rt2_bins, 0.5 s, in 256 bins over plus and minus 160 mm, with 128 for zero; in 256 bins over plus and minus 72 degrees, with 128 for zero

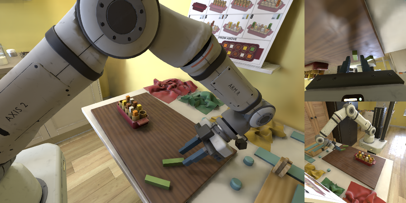R 516 -120 47, -65 28 -71, -39 -92 -1, 30. Camera 285 -316 404, 43 75 -51, 87 -50 1

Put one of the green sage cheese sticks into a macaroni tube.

0 128 128 119 128 128 128 184
